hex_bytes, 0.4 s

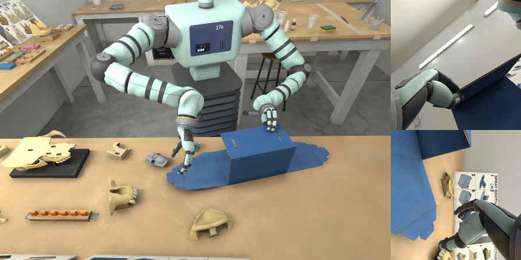R -82 549 451, -53 81 -24, 39 -2 -92, 64, tips 13 1 105, 18 77 105, 3 79 105. L 227 515 552, -18 30 -94, -9 94 32, 0, tips 16 -36 102, 16 -47 104, 4 -50 106. Base. Camera 655, -3 67 74, 100 4 0

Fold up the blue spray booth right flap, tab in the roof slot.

7D67C28E83CE94138C70C80183E8027FF7B88018007C87FF80A7FF800800800800FFF8008008008008008008028147F3800800800
